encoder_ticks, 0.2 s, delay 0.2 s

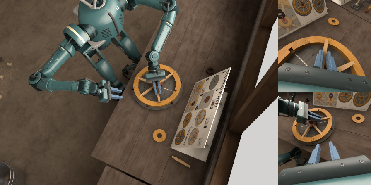R joints 77 86 -66 117 -70 58 -23, 447 -289 934, 45 54 -71, 77 -64 0, 28. L joints 98 9 -109 87 -127 38 62, 570 -119 850, 58 -50 -64, -66 -75 0, 12. Torso joints 256. Base. Camera 1000 -523 2081, -37 24 -90, 73 67 -12
2920,3025,1296,3376,1253,2709,1788,28,3159,2153,813,3038,608,2477,2754,12,256,0,0,2048

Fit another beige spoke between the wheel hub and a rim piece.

2920,3025,1296,3375,1254,2709,1788,28,3150,2151,813,3036,597,2478,2759,0,256,0,0,2048
